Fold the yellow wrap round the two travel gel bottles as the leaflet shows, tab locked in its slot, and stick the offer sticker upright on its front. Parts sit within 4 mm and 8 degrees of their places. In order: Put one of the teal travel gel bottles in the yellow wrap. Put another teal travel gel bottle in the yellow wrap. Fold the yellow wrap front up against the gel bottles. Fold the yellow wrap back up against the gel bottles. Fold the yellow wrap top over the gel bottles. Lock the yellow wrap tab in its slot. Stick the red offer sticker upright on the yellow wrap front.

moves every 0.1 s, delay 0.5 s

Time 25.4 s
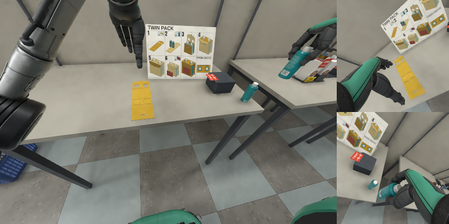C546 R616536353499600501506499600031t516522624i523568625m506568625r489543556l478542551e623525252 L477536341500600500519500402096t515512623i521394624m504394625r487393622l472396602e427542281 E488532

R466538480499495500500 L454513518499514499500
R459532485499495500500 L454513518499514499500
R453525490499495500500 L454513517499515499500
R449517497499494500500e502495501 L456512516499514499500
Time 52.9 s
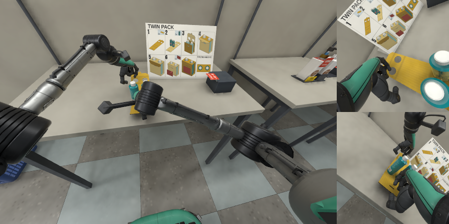C546 R476589332496598519470481593014t517527606i517568608m506543575r490540566l479540559e566576292 L454581380500600502456502410033t515486609i515421610m506457575r490460566l478461560e424551279 E488532

R498504513 L531508478
R498502508 L523513484
R499500503 L513513491500501500500
L505512496
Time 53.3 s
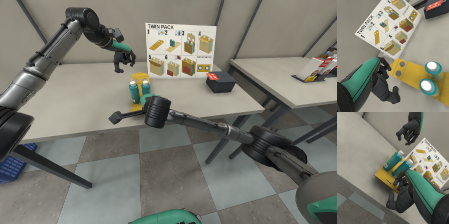C546 R481592333494596528473472592014t517526606i517568608m506543575r490540566l479540559e573577289 L455564374499600506454505411033t515487609i515420610m506457575r490460566l478461560e419549277 E488532

L502512498
R500497500502500501500 L500508499
R500494500505500501500
R500489502508500501500 L500504500t501501501
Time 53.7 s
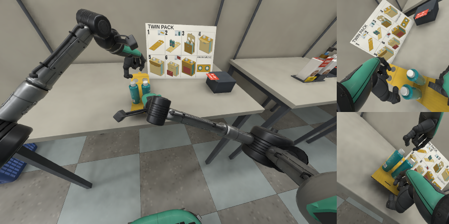C546 R481595337494596528473471592014t517526606i517568608m506543575r490540566l479540559e573577289 L467566365498600508453506412033t515486609i515420610m506457575r490460566l478461560e416554275 E488532

R499484504511500502500
R498480506514500503500 Lt502502502
R498478508516500504500
R498479510516500503500
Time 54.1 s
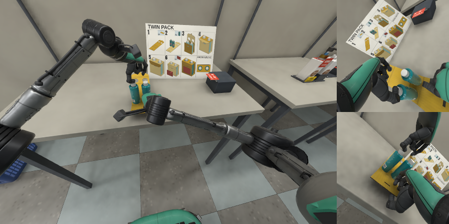C546 R481594338494595529473470591014t517526606i517568608m506543575r490540566l479540559e573577290 L468570364498600509452507413032t514486608i515420610m506457575r490460566l478461560e416557274 E488532

R498481512514500503500e502495503 Lt502503502
R497483515513500503500
R496485516512500503500
R497487516511500502500t500501500
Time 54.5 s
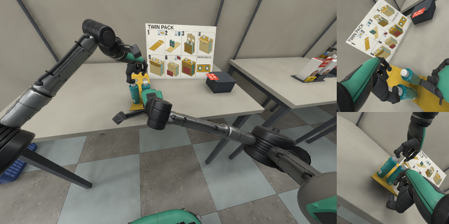C546 R481587340491589544474455586015t517526606i517568608m506543575r490540566l479540559e574576289 L468570364498600509452506413032t514486608i515420610m506457575r490460566l478461560e416557274 E488532

R497490515509500502500 Lt503503502
R497493515507500502500 Lt503503503
R497495514506500501500
R498496512504500501500
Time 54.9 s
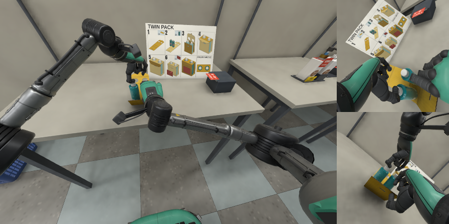C546 R479579345487578562476437574015t517526607i517568608m506543575r490540566l479540559e575575290 L468570364498600508452506413032t514486609i515420610m506457575r490460566l478461560e416557274 E488532

R498498509503500501500
R499500506 Lt503504502
R499503503501500500500
R500503501 L499499501t502504502
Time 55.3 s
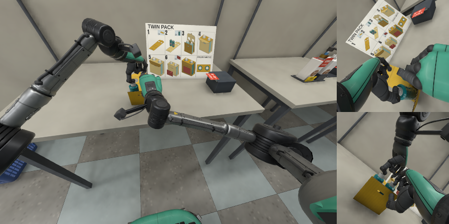C546 R478574352485568572478427565015t517526607i517568608m506543575r490540566l479540559e574575291 L468569364498600509452506413033t515486609i515420610m506457575r490460566l478461560e416557274 E488532

Rt501501500 L499490501t502506503i500498502
L490486501499498495500t500512510i500493511
L478489501497495489500t499509512i500488515
Rt500500499 L468495502495494485500t498512510i500488511
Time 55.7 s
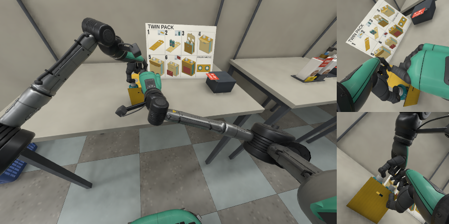C546 R477572356485564575479424561014t517526607i517568608m506543575r490540566l479540559e574575291 L468569364498600508452506413032t515486610i515420610m506457575r490460566l478461560e416556274 E488532

L466497502494495484500t499512504i500489504
L467498501494495484500t500512500i500491500
L469500501494494484500t500507499i500490499
Ri500499499 L472503501494494484500t500504499
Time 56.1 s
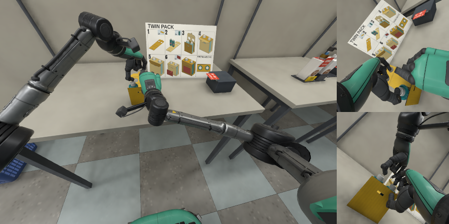C546 R477573356485564575479424561014t518527607i517568608m506543575r490540566l479540559e574575290 L467566364500600508453507412041t517493614i515417614m506457575r490460566l478461560e415555274 E488532

L476508501494494485500
Rt499500501 L482514502494494485500
L488518503494494485500
L493523503494495485500
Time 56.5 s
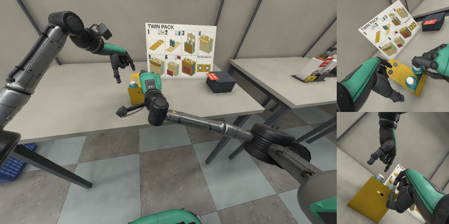C546 R477573356485564575479424561014t518527606i517568608m506543575r490540566l479540559e574575290 L454564364522598500462509408065t515508624i515400625m506457575r490460566l478461560e410557271 E488532

L496528503494495484500
L498531503494494484500
L499531503494494485500e504514494
L500528503494495486500e504511496
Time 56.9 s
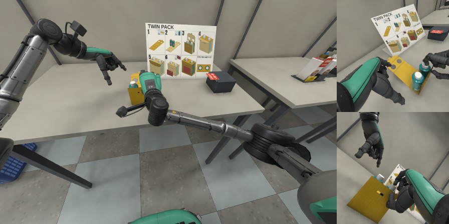C546 R477573356485564575479424561014t517527606i517567607m506543575r490540566l479540559e574575291 L445567365544590495473508404071t515512623i515395624m506457575r490460566l478461560e408560268 E488532

L501525503495495487500
Rt501500500 L501518502497496492500
R500500500 L500506501499498497500
Ri500500501
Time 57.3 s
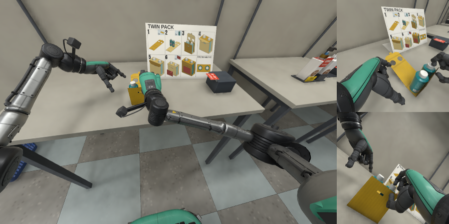C546 R477573356485564575479424561014t517527606i517567607m506543575r490540566l479540559e574575290 L443578366564576492482505402071t515512623i515395624m506457575r490460566l478461560e409567266 E488532

hold
hold
hold
hold
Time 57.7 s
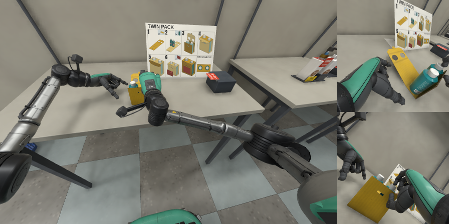C546 R477573356485564575479424561014t517526607i517568607m506543575r490540566l479540559e574575290 L444588367577563492489500401071t515512623i515395624m506457575r490460566l478461560e411571265 E488532

R499501501
hold
R500501500
hold
Rt499500499i500499499
hold
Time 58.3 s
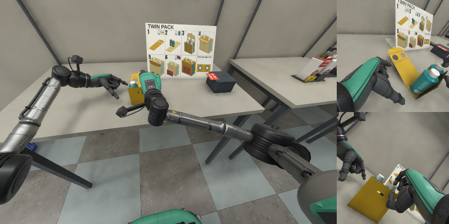C546 R477573356485564575479424561014t518526607i517568608m506543575r490540566l479540559e574575291 L444588367577563492489500401071t515512623i515395624m506457575r490460566l478461560e411572265 E488532

Ri500498499
hold
Rt500500501
Ri500498500
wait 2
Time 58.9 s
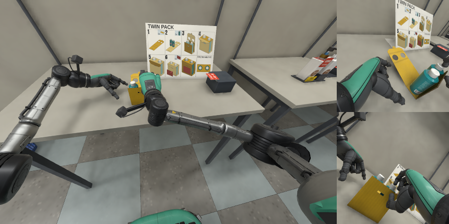C546 R477573356485564575479424561015t517526606i517568607m506543575r490540566l479540559e574575291 L444588367577563492489500401071t515512623i515395624m506457575r490460566l478461560e411572265 E488532

hold
hold
Ri500498500
Rt501500500
Ri500497500
hold
hold
hold
hold
hold
hold
hold
Ri500497499
hold
hold
Rt499500500
Ri500498499
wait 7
Rt500501500
hold
Ri500498500
hold
hold
hold
Rt501500500
hold
hold
hold
hold
hold
hold
Ri500497500
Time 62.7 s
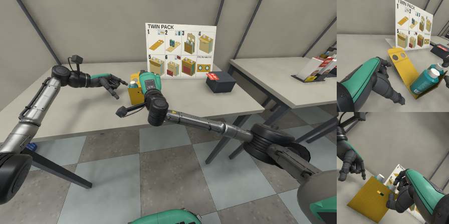C546 R477573356485564575479423561014t518526607i517567608m506543575r490540566l479540559e574575291 L444588367577563492489500401071t515512623i515395624m506457575r490460566l478461560e411572265 E488532

hold
Rt499500500
hold
hold
hold
Ri500498499
hold
hold
hold
hold
hold
hold
Rt500500499
hold
hold
hold
hold
Rt500500501
Rt501500501
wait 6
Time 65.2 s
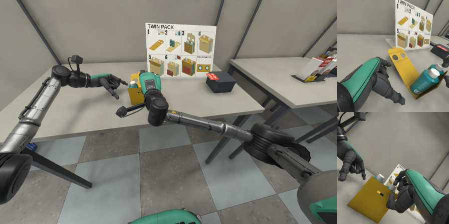C546 R477573356485564575479424561014t518526606i517568608m506543575r490540566l479540559e574575291 L444588367577563492489500401071t515512623i515395624m506457575r490460566l478461560e411572265 E488532

hold
hold
Rt499500500
hold
hold
hold
hold
Ri500498500
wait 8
Rt501500500
hold
hold
hold
hold
hold
Rt500501500
hold
hold
Rt499500500
hold
hold
hold
hold
hold
hold
Ri500498499
hold
hold
hold
hold
hold
hold
hold
Rt501500500
hold
Ri500498500
hold
hold
hold
hold
hold
Rt499500500
hold
hold
hold
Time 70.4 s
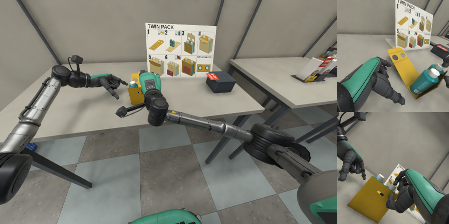C546 R477573356485564575479424561014t517526606i517568608m506543575r490540566l479540559e574575291 L444588367577563492489500401071t515512623i515395624m506457575r490460566l478461560e411572265 E488532

hold
hold
Rt500501500
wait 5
L504509502500500501500
L508516503500499502500
Rt501500500 L513515504
L515508504
L516503504
Rt500499500 L514499503
L509491498500500495500
